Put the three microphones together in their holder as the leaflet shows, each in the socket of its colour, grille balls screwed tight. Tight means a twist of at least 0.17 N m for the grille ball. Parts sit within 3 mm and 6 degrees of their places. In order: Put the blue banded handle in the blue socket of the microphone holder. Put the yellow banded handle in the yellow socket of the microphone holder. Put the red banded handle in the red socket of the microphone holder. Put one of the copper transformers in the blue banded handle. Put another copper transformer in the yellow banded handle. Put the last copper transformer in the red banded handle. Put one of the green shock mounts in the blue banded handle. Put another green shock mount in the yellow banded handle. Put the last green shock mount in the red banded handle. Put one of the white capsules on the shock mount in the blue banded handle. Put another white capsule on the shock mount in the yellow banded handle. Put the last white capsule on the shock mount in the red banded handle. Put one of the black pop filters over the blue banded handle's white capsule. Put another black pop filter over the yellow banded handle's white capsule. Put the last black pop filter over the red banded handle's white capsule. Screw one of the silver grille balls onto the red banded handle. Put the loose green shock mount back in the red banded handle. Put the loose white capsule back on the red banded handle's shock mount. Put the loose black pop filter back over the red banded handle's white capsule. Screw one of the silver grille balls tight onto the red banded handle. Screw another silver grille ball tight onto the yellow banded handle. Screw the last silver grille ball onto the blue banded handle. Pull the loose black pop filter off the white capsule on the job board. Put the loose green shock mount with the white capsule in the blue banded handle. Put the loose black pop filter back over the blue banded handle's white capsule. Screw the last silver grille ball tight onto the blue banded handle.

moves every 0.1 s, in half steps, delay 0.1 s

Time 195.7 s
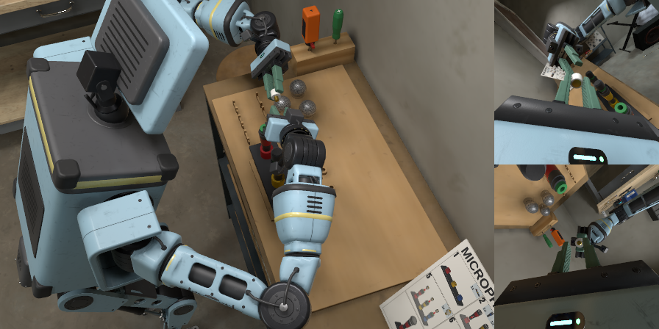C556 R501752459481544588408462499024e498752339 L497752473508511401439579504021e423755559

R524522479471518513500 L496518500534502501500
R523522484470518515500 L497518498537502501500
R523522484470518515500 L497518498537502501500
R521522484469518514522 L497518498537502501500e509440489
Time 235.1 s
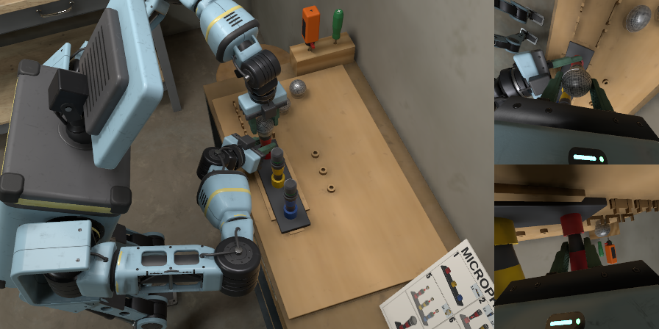C556 R494802474564545562430500572028e474763366 L490783472500600501591500541050e439705525

L500502500500502500490
L500502500500500500490
L500502500500500500490
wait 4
L500502500500534500500
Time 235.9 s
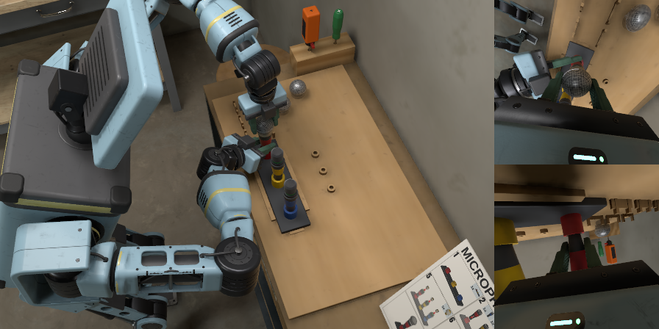C556 R494802474564545562430500572028e474763366 L490783472500600501591500540050e439705525

L500502500500568500500
L500502500500588502500e509534521
L500502500500598502500e510544525
L500502500500602500500
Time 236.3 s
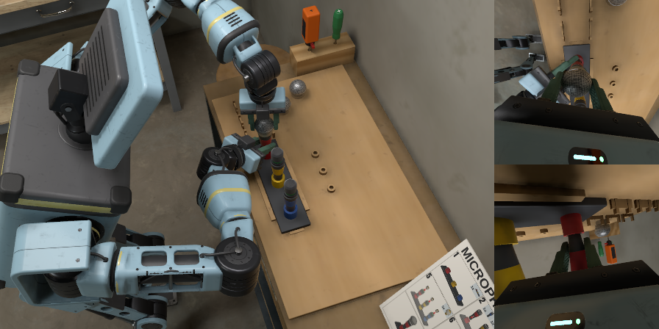C556 R494802474564545562430500572028e474763366 L490783472500600501598500480050e441712529

L500502500500602500500
L500502498500602500500
L500502498498604501500
L500502498498604501500e504518507
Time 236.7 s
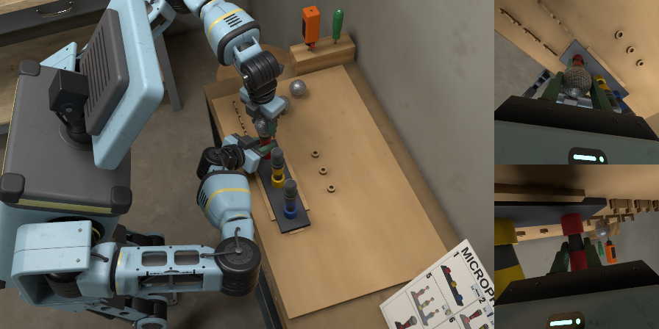C556 R494802474564545562430500572028e474763366 L490783472500600502556502417050e442717531

L500502498498602500500
L500502498498602500500
L500502498498602501500
L501502496497604503500e502518509
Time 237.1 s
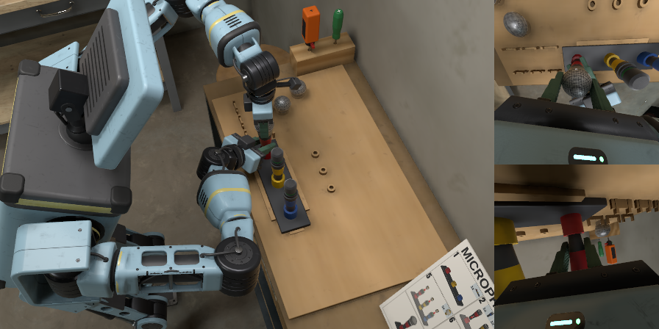C556 R494802474564545562430500572028e474763366 L490783472501600503483503402050e443721532

L499502496495604503500
L499502496495602503500
L497502497497602503500e503516505
L497502497497602503500
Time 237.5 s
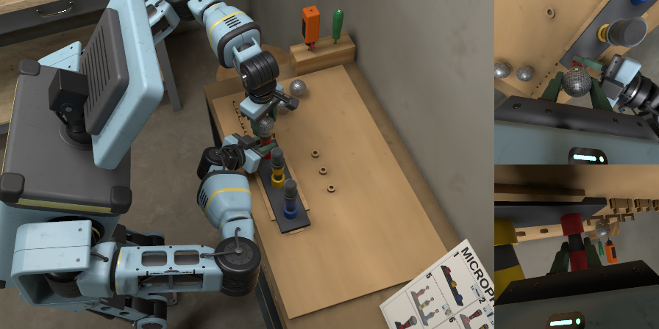C556 R494802474564545562430500572028e474763366 L490783472502600502418503442050e444724533

L497502495499602506500
L497502497499602506500
L497502497499602504500e504514501
L496502499501604504500
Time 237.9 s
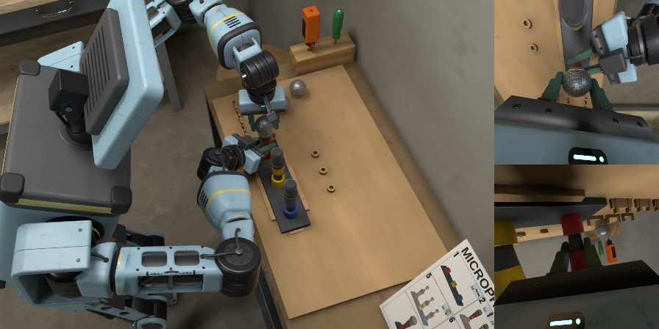C556 R494802474564545562430499572028e474763366 L490783472502600500401502515050e444727535

L498502500501604504500
L498504500501602504500e504512499
L498504500501602504500
L498504500501602502500
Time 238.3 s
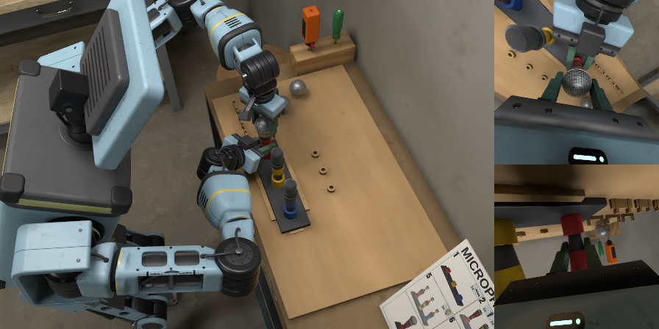C556 R494802474564545562430500572028e474763366 L490783472501600500441500580049e445730535

L498504500501602502500e505510497
L498504500500604502500
L498504500500604502500
L499504498500602502500e502508500
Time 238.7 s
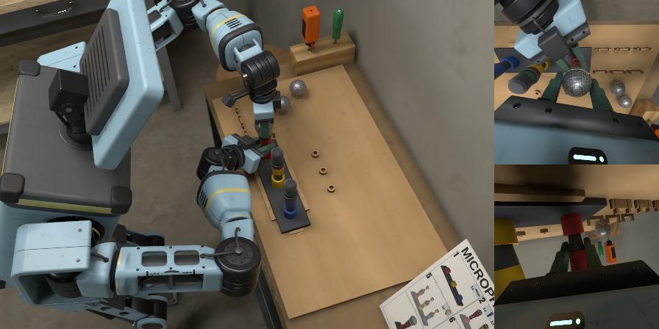C556 R494802474564545562430500572028e474763366 L490783472500600501514499599049e445733535

L499504498500598502500
L499504498500576502500
L499504498498550501515
L499504498498526501513
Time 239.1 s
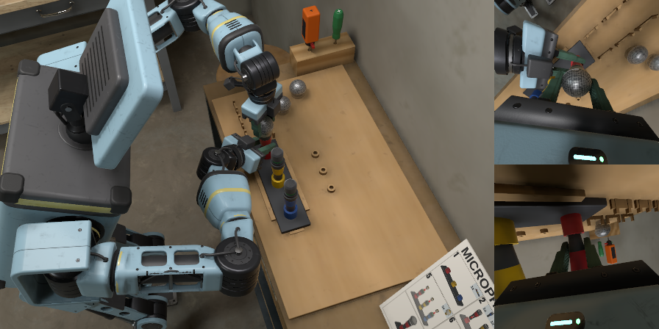C556 R494802474564545562430500572028e474763366 L490783472501600501566499575056e446734535

hold
hold
L502500500500492500500
L501500502500466500500
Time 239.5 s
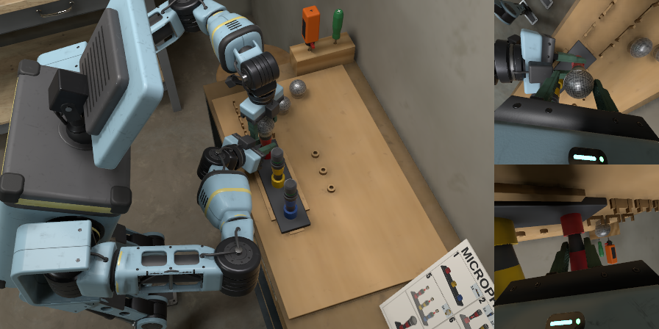C556 R494802474564546562430500572028e474763366 L490783472500600501567499574062e446734535

L500500500500436500500
L500500500500410500500e498488501
L500500500500396500500
L502498500498392500500
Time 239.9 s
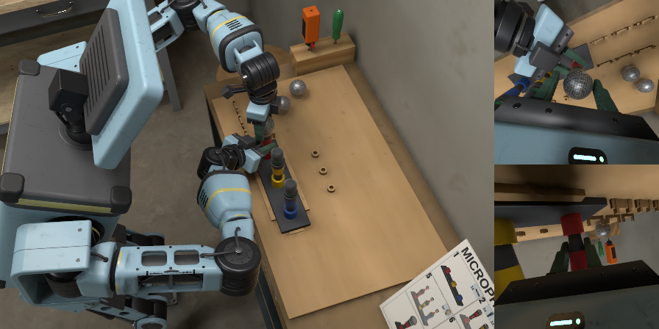C556 R494802474564546562430500572028e474763366 L490783472500600501511499599062e445732535

L500500500498392500500e496488501
L500500500500392500500
L500500500500392500500
L500502500500390500500e496488501
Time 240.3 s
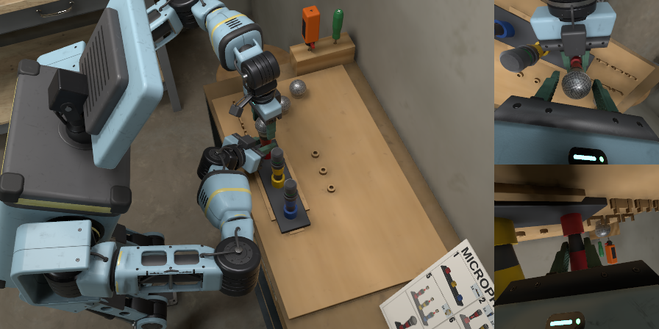C556 R494802474564545562430500572028e474763366 L490783472500600500435500576062e445730534

L500500500500390498500
L502498500500390498500e497480495
L502500500498392500500
L500500500498392500500
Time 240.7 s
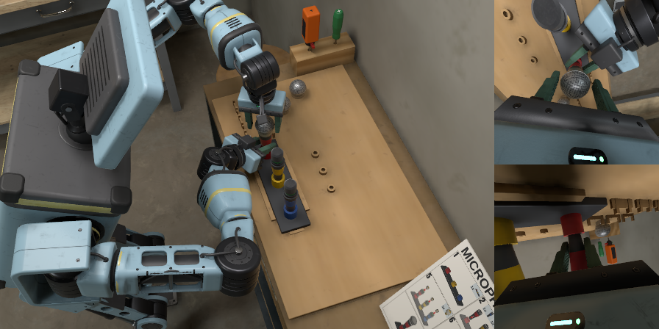C556 R494802474564545562430500572028e474763366 L490783472500600500400500503062e444727534

L500500500500390500500
L500500500500390500500e497482495
L500500500500392500500
L500500500500392500500
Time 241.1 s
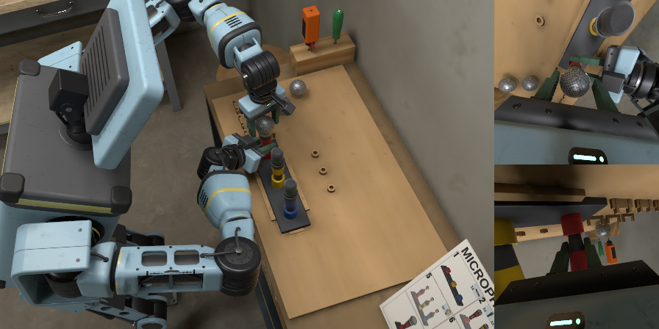C556 R494802474564545562430500572028e474763366 L490783472500600500430500428062e444724533

L502500500500390500500e498482493
L502500500500390498500
L500500500500390498500
L500500500500392500500
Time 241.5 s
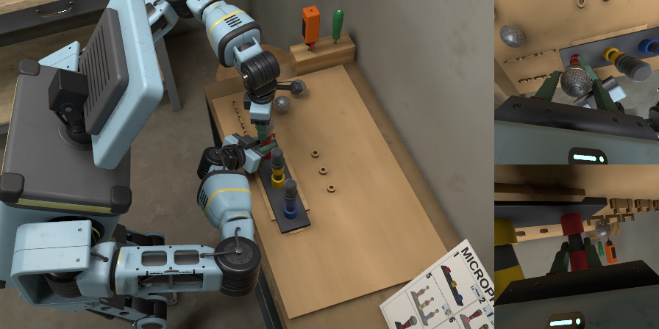C556 R494802474564545562430500572028e474763366 L490783472501600501506501400062e443720532

L500500500500392500500e494476492
L500500500500390500500
L500500500500390500500
L500500500500392500500
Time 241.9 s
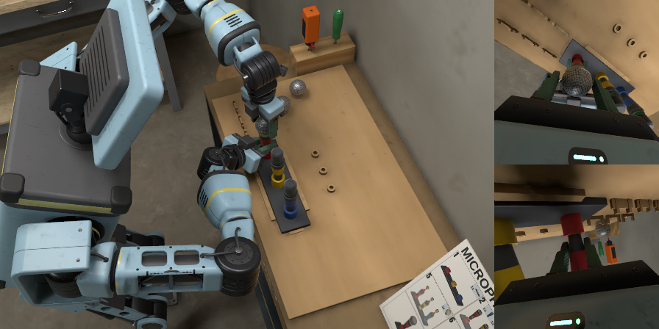C556 R494802474564545562430500572028e474763366 L490783472500600501578501437062e442716531

L500500500500392498500
L500500500500390498500e492474490
L500500500498394500500
L502498500498416500500
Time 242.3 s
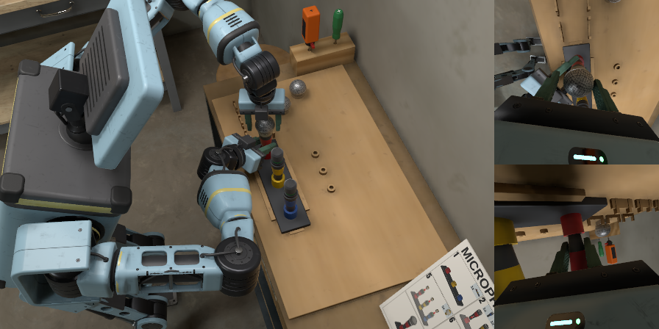C556 R494802474564545562430500572028e474763366 L490783472500600501599500513062e441711529

L502500500500440500500
L500500500500468500500
hold
hold
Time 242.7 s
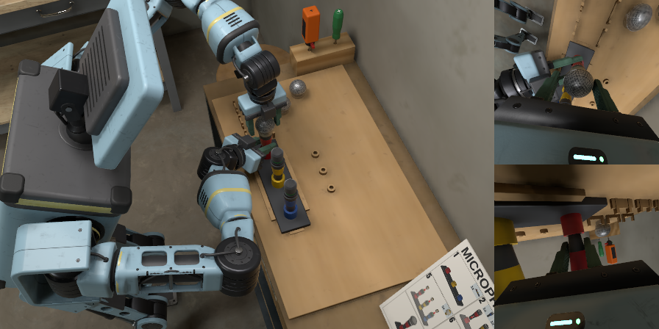C556 R494802474564545562430500572028e474763366 L490783472500600500591500541062e440710528

L500500500500500500460
L500500500500500500460
L500500500500500500460
L500502500500500500460
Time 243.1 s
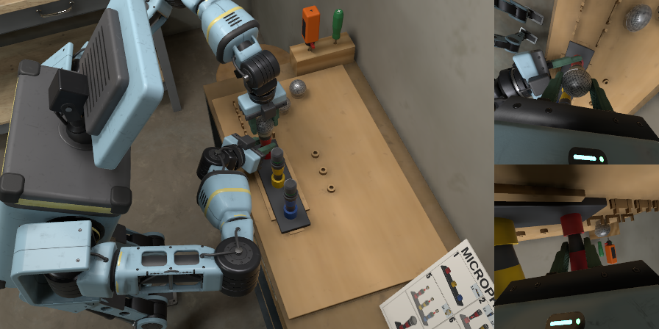C556 R494802474564545562430500572028e474763366 L490783472501600501591499541049e440710528

L500502500500500502490
L500502500500500502490
L498502500500500500490
L498502500
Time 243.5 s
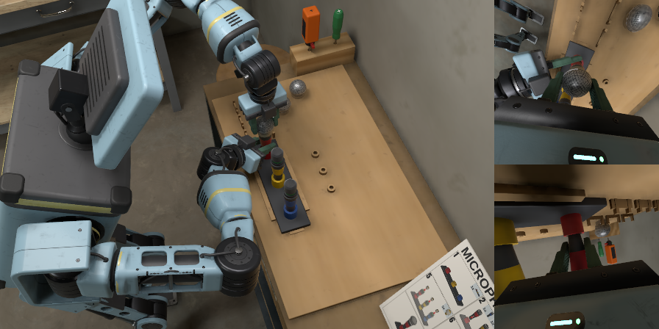C556 R494802474564545562430500572028e474763366 L490783472500600501591499541049e440710528

hold
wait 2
L500502500500534502500
L500502500501570502500e505512503
L500502500501588502500
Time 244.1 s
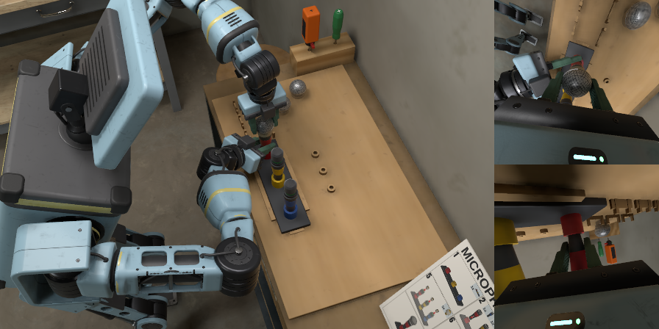C556 R494802474564545562430500572028e474763366 L490783472500600501597500524049e441711528

L498502500500598502500
L498502500500602502500
L500502500500602502500e504518509
L500502498500602502500
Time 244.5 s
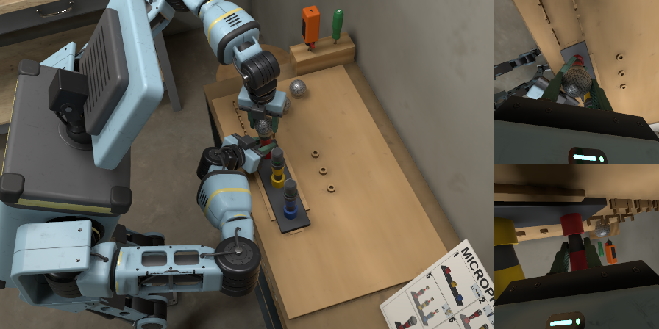C556 R494802474564545562430500572028e474763366 L490783472500600501588500453049e442715530

L500502498500604502500
L499502498498602501500
L500502498498602501500e502516507
L499502498498604501500
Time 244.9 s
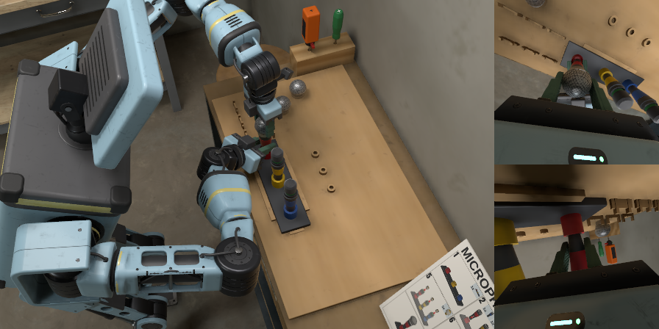C556 R494802474564546562430500572028e474763366 L490783472500600502530502405049e443719532

L499502498498602501500
L499502498498602501500
L499502496497602503500e502518507
L499502496497604503500
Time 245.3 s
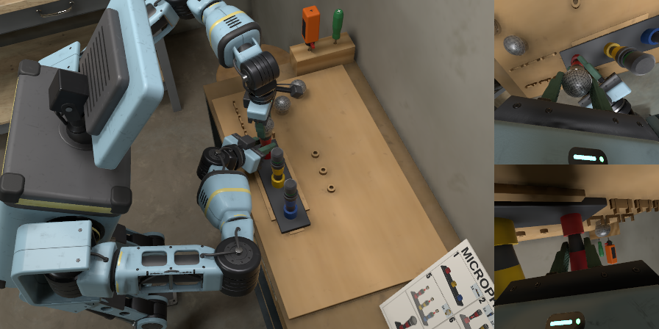C556 R494802474564545562430500572028e474763366 L490783472501600502455503411049e444723533

L499502496497604503500
L497502495497602503500e503516505
L497504495497602505500
L497504495497602505500
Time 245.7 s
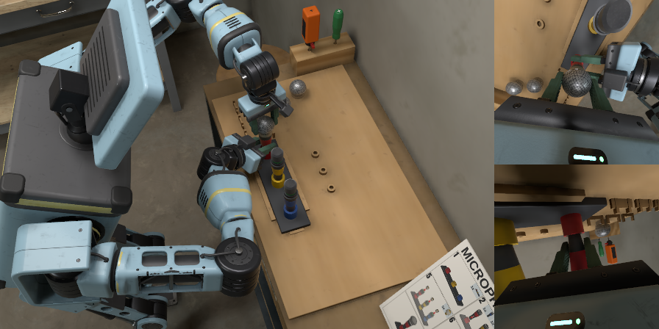C556 R494802474564545562431499572028e474763366 L490783472502600502405503468049e444726534

L497504497499602506500e504514501
L497504497499604504500
L497504497501604504500
L497504497501602504500e504512499
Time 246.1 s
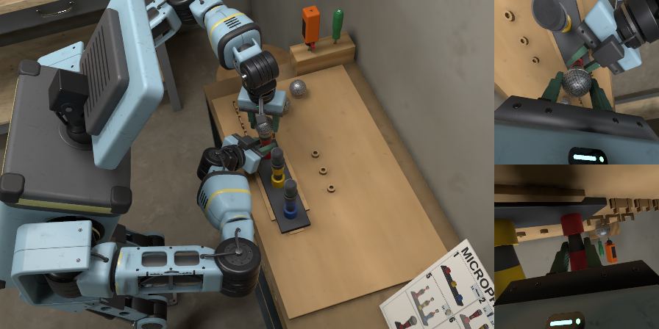C556 R494802474564545562430499572028e474763366 L490783472502600501410501544049e445729535

L496504499501602504500
L496504499501602504500
L498504500501602504500e505510497
L498504500501602504500
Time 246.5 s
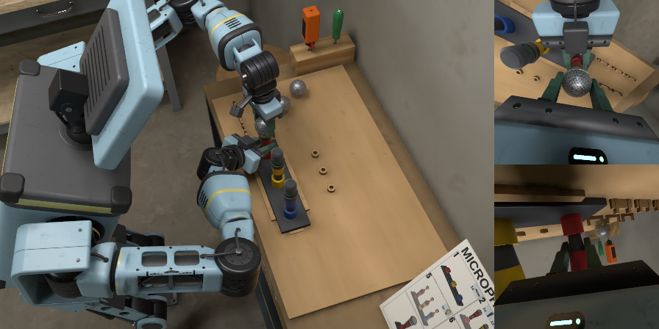C556 R494802474564545562430500572028e474763366 L490783472501600501466500594049e445731535

L499504498501602502500
L499504498500604502500
L498504500500600502500e502508500
L498504500500576502500
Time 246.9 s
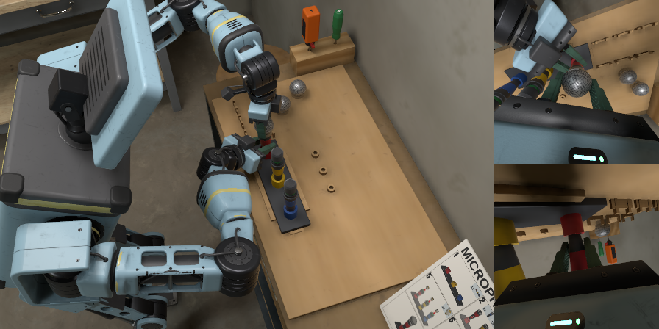C556 R494802474564545562430500572028e474763366 L490783472501600501542499591049e446734535

L499504498500548502514
L499504498500524502513
hold
R500500500
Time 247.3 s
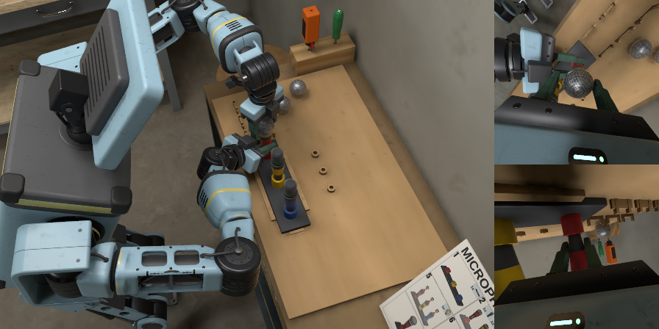C556 R494802474564546562430500572028e474763366 L490784472500600501568499573062e446734535

L502500500498494500500
L502500500498468500500
L500500500500436500500
L500500500500410500500e498486500
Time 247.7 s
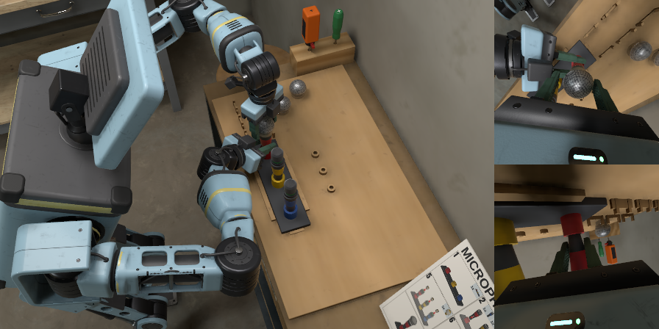C556 R494802474564546562430500572028e474763366 L490784472500600500555500584062e446734535

L500500500500396500500
L500498500500392500500
L500502500500392500500
L500500500500390498500e496488501
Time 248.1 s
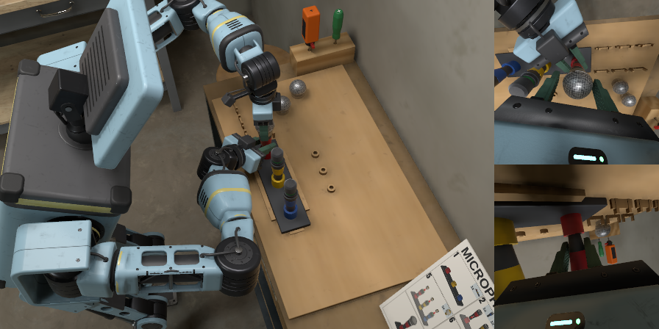C556 R494802474564546562430500572028e474763366 L490784472500600501480499598062e445732534

L500500500500390500500
L500498500498392500500e496484499
L500500500498392500500
L500500500500390498500
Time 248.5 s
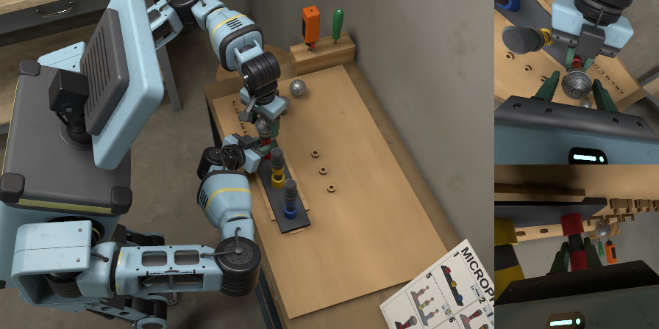C556 R494802474564546562430500572028e474763366 L490784472500600500414500552062e445729534

L500500500500390500500e496486499
L500500500500392500500
L500500500500392500500
L500500500500390500500e497484497
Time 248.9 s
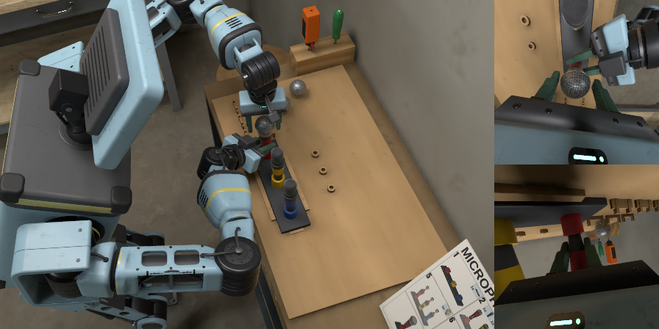C556 R494802474564546562430500572028e474763366 L490784472500600500404500472062e444726534

L500500500500390498500
L500500500500392498500
L500500500500392500500e497484495
L500500500500392500500
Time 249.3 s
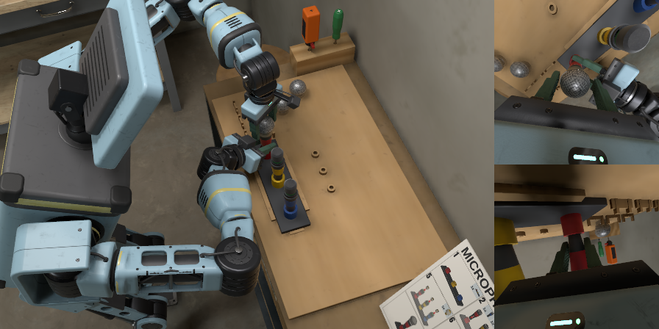C556 R494802474564546562430500572028e474763366 L490784472500600501455501410062e443723533

L500500500500390498500
L500500500500390500500e496480493
L500498500498392500500
L500500500500392498500
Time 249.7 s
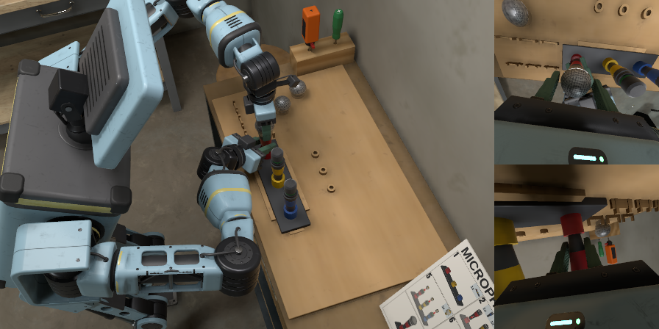C556 R494802474564546562430500572028e474763366 L490784472500600501536501407062e442719532

L500500500500390500500e493478494
L500500500500390500500
L500500500500390500500
L500500500500392498500
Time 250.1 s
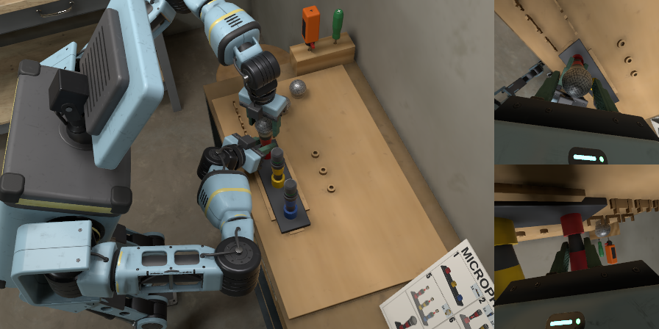C556 R494802474564546562430500572028e474763366 L490784472500600501593500463062e442714530

L500500500500396500500e495476486
L500498500500414500500
L500500500500438500500
L500500500500468500500
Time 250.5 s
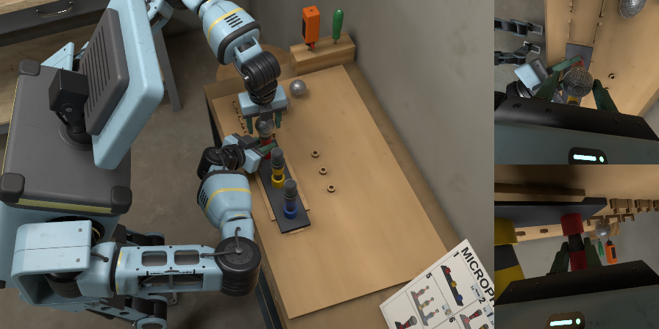C556 R494802474564546562430500572028e474763366 L490784472500600501595500532062e441710528

hold
hold
L500500500500500500460
L500500500500500500460
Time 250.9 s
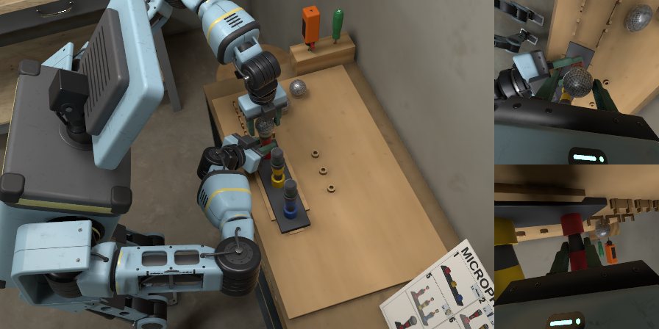C556 R494802474564546562430500572028e474763366 L490784472500600501591500541062e441710527

L500500500500500500460
L498500500500502500490
L498500500498502500490
L498500500498500500490
